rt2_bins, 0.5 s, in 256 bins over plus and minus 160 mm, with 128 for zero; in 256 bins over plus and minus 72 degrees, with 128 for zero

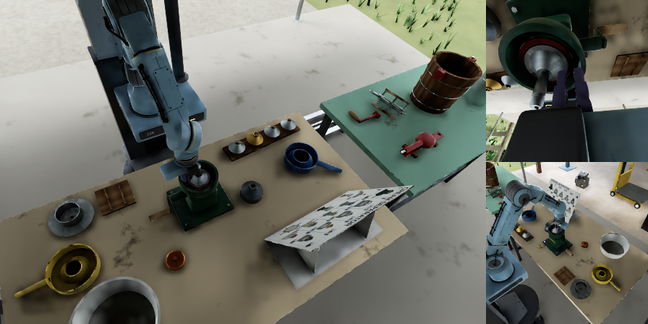R 542 -26 201, 0 0 -100, 8 -100 0, 10. Base. Camera 1032 -191 973, -48 36 -80, 50 86 9

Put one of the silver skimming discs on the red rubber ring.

0 122 144 173 128 130 124 77 128 128 128
